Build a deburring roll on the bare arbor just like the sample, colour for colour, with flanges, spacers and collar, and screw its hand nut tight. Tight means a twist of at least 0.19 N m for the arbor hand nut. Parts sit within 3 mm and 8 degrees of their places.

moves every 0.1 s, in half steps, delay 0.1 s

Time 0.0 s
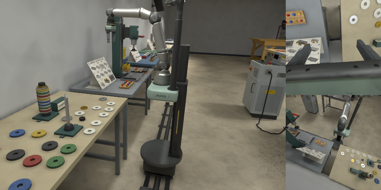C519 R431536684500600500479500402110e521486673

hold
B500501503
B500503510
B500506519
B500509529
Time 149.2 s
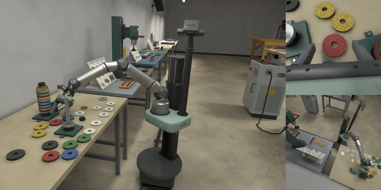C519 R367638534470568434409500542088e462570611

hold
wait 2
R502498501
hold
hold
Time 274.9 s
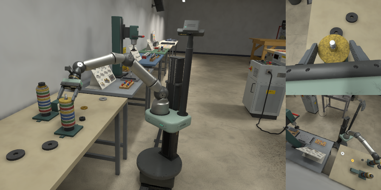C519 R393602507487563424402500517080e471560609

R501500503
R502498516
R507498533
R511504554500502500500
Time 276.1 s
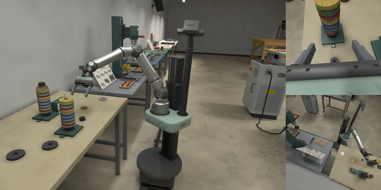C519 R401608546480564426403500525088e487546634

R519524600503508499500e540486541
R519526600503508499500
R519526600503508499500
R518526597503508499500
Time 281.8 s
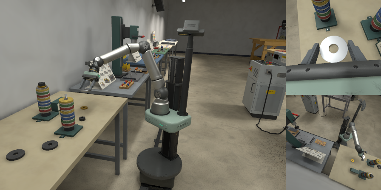C519 R403604564475568431406500535067e499540638

R483458405499494502500
R484460404499496502500
R484462404500496500500
R482464403500494500500
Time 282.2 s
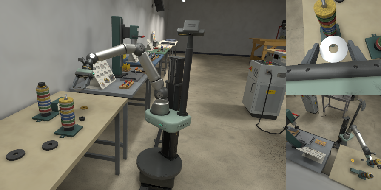C519 R400595543478568431405500531067e490544629

R482468403
R484470404497496501500
R485478411497496501500
R484490425
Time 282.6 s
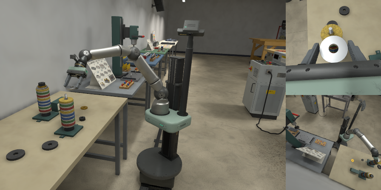C519 R396588521481568430404500527067e480550616

R491504447
R495512468499498502500
R497510486
R500504496500500500500
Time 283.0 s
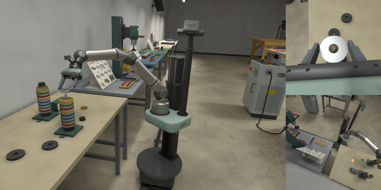C519 R394588509481568429403500525067e475557606

hold
hold
R499506497
R498512493
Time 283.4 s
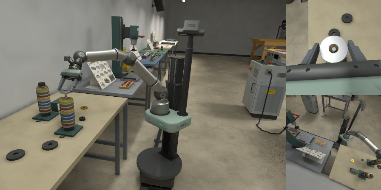C519 R394589508481568429403500525067e475557606

R498514495
R498512499
R499514502
R500520500
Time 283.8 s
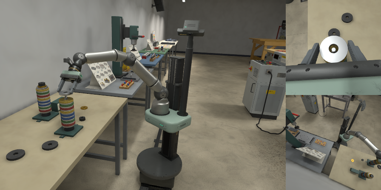C519 R393591507481568429403500525067e474558606

R500524500e494504510
R502526501
R500522500
R500516500
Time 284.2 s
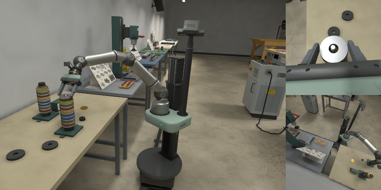C519 R393597507481568429403500526067e473558607

R500510500
hold
hold
R500500500500500500513
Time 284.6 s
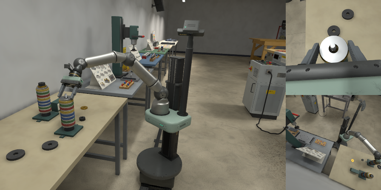C519 R393599507481568429403500525067e473558608

hold
hold
hold
R501498509
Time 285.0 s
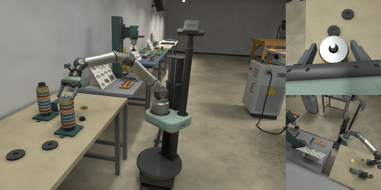C519 R393599507481568429403500525080e473558608

R504494523
R506496541500502500500
R504504562
R504516579500504500500
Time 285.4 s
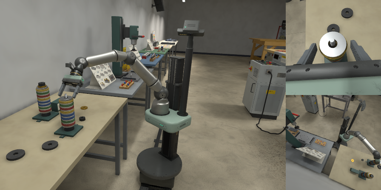C519 R394598512481568429403500526080e475556611

R503526591500506500500
R502532595500508500500
R499536596501508498500
R502540595501508498500e520488559
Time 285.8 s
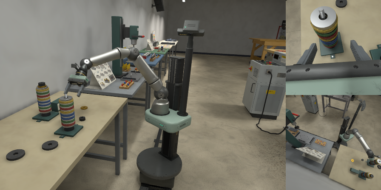C519 R394604532477568430405500531080e481550624

R500542594500508500500
R500542594500508500500
R501544592500510500500
R499544592500510500500
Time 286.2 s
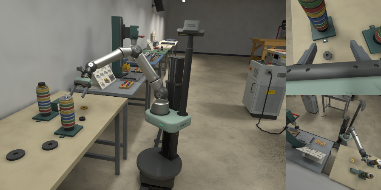C519 R394613553473568432407500537080e485547636

R499546592501508498500
R499548592501508498500
R499548592500508500500
R499550592500508500500e507514554
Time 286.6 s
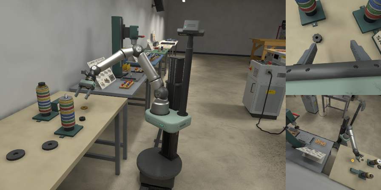C519 R394623573468568434410500543080e488548647

R499552590501508498500e502518555
R499548579500506500500
R500542560502504501500
R500532539
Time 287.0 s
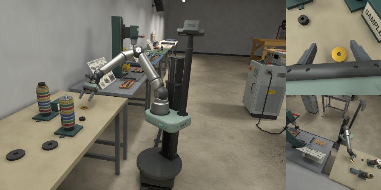C519 R394634593464568436413500549080e489551659

R499514514500502500500
R499504504
hold
R500500500
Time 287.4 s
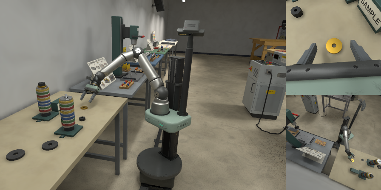C519 R393638598463568436413500550080e489553662

R497506492
R487520478
R484536475
R488544480
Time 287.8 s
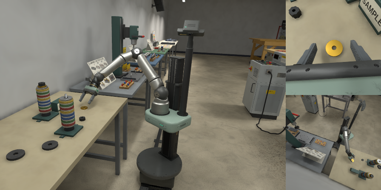C519 R392641595464568436413500550080e486554661

R493540491
R497528497
R501516498
hold
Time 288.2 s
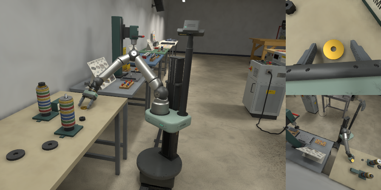C519 R391649593464568436413500550080e481559662

hold
hold
R500500500500500500460
R500500500500500500460
R500500500500500500460
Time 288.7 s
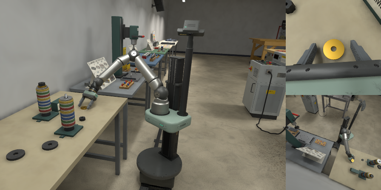C519 R391649593463568436413500550069e480560662

R500500500500500500490
R501492498500500500490
R500480494500500500490
R500464483
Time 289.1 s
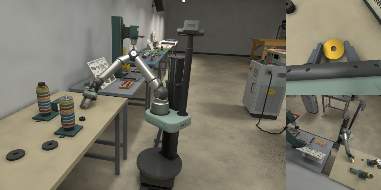C519 R391649593464568436413500550050e481559662

R500450466500498500500
R501438449500496500500e513472462
R502432434500494500500e512472453
R504428424500494500500e510474446
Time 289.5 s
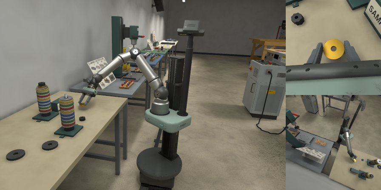C519 R391638585464568436413500549050e483554655

R504428418500492500500e508478447
R501428419500492500500
R501432419500492500500
R503434415499490502500
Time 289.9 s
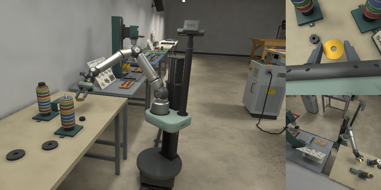C519 R391622568469568434410500543050e485548643

R503434415499490502500
R504434413500490500500
R502436413500492500500
R502438413498492499500
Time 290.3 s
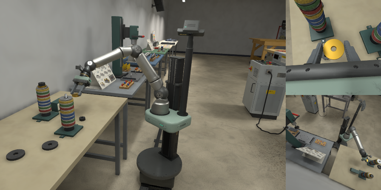C519 R392608549473568432407500536050e485547632

R502440411498490499500
R502442411499492502500
R503444409499492502500e473524447
R502452413500494500500e470528445
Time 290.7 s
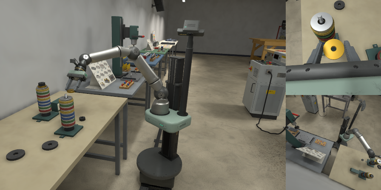C519 R393594529478568430405500530050e481550620

R500466418500496500500
R505484433499496502500
R501506458
R499512480
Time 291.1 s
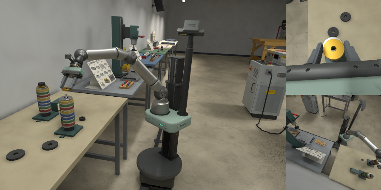C519 R394587511481569430403500526050e475556608

R500506494
hold
hold
R500506496
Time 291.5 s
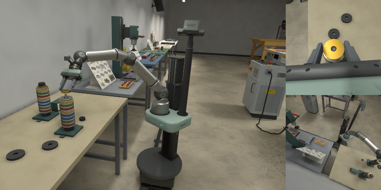C519 R394589508481568430403500526050e475557607

R497512490
R498512493
R501508498
R500508500
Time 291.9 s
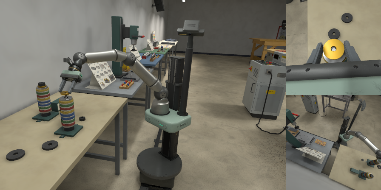C519 R393591507481568430403500526050e474558606

R500512500
R500514500
R500514500
R500514500
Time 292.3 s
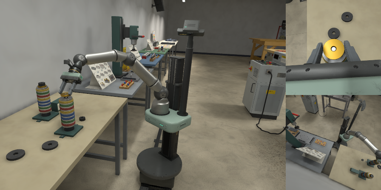C519 R393594507481568430403500526050e474558606

R500512500
R500508500
R500506500
hold
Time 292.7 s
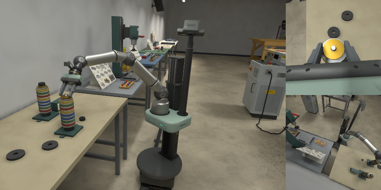C519 R393596507481568430403500526050e474558607

hold
R500500500
hold
R500500500500500500514
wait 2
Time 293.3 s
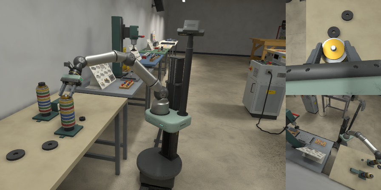C519 R393596507481568430403500526064e474558607

hold
R501500503
R505496515
R507494531500498500500
R510502545505496504500
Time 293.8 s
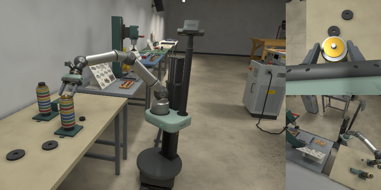C519 R394596509481568430403500526064e474557608

R513516550511494511500
R512522546519490518500
R510526540524486520500
R508528535527484519500
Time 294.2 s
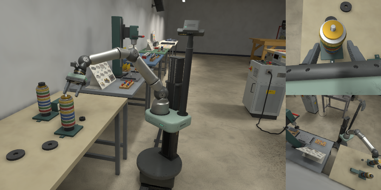C519 R396599519478573436403487519064e479552614

R507528533528484517500
R508528529528482517500
R509526527528480515500
R505526526529480513500e501500496
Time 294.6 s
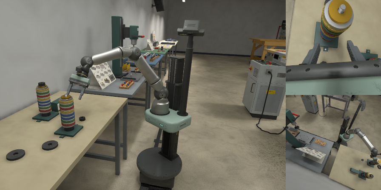C519 R398606527475582449404471501064e483549613

R505528526528478511500
R505528526529478509500
R506528524529476507500
R507528522528476505500
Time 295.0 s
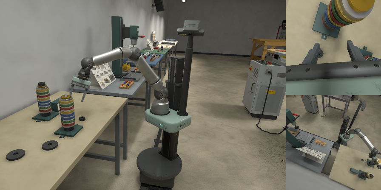C519 R399612532475590463409466478064e483549612

R504528523526476504500
R505530521525474501500
R506530524524472499500
R504532523523472496500
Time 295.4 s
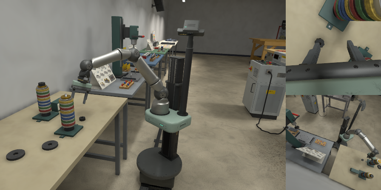C519 R400618537479595477416471454064e481551609

R505534521522472493500
R505538521523470492500
R505540521521470491500
R505544521518470488500
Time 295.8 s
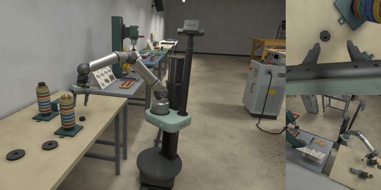C519 R402626542488599490428484432064e477555607

R505548519514470486500
R503546514511476487500
R502540507508482490500e474530496
R501522503504488495500
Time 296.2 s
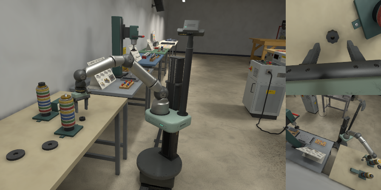C519 R402636546498600499443498418064e471561606

R499506502
R500500500
R500502500
R500504500500502500491
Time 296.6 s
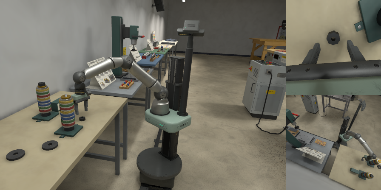C519 R402638546500600500446500416064e469563606

R500520500
R500538500
R501546498
R501544498
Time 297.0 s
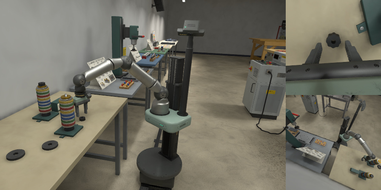C519 R402644546500600500445500416055e468564605

R500534500
R499522502
R500512500
hold
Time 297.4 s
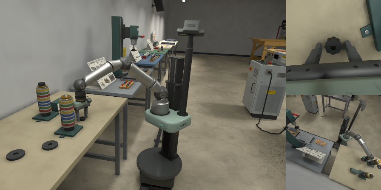C519 R402651546500600500446500416055e466566605

hold
hold
R500498500501500498460
R500498500501500498460
R500500500500500500462
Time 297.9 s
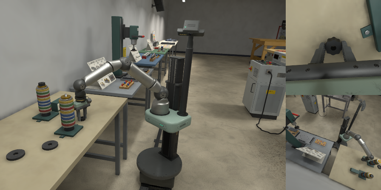C519 R402651546501600500445501416038e466567605

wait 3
R500500500
hold
hold
R500498500
R500492500e499492504
R500480500e497482503
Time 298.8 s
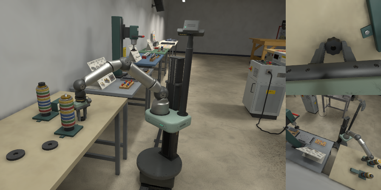C519 R402651546500600500445500416038e466567605

R500472500e499470502
R501464498e500462500
R500456500e500458500
R500448500e502456501
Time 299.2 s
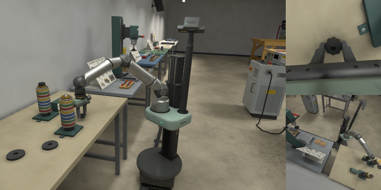C519 R402644546500600500445500416038e466560605

R500450500e502456501
R500454500e502456501
R500458500e500458500
R500458500e500458500
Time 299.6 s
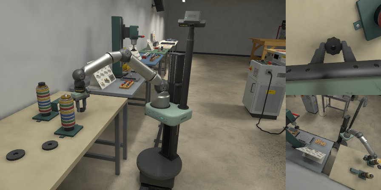C519 R402633546500600500445500416038e466551605

R500458500e500458500
R500458500e500458500
R500458500e500458500
R500460500e500458500
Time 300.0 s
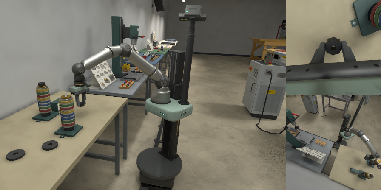C519 R402624546500600500445500416038e466541605

R500460500e500458500
R500458500e500458500
R500456500e500458500
R500458500e500458500
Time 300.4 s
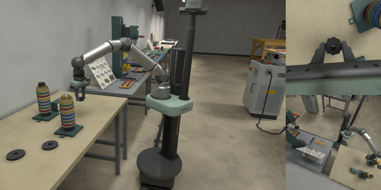C519 R402615546500600500445500416038e466532605

R500456500e500458500
R500458500e500458500
R500460500e500458500
R500460500e500458500
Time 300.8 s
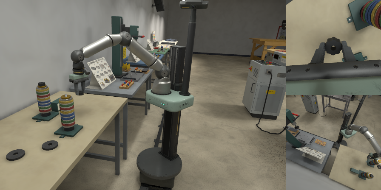C519 R402605546500600500445500416038e466522605

R501458498e500458500
R500458500e500458500
R500462500e500460500
R500470500e498464499
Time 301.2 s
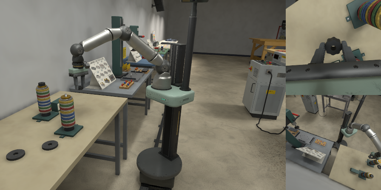C519 R402596546500600500445500416038e466513605

R500482500e498474499
R500492500e500488500
hold
hold
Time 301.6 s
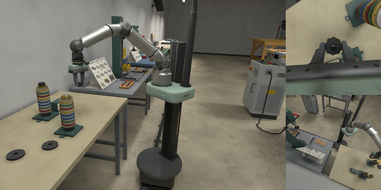C519 R402592546500600500445500416038e466507605

hold
hold
R498484495500498500500
R496470488499496502500
R494468476499488502500
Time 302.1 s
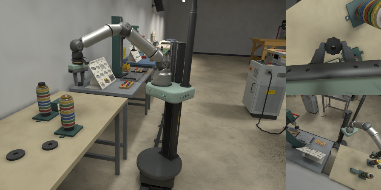C519 R402590546500600500446500416038e466507605

R493472469499480502500
R490480466499472504500
R488484463499466504500
R488490465499464504500
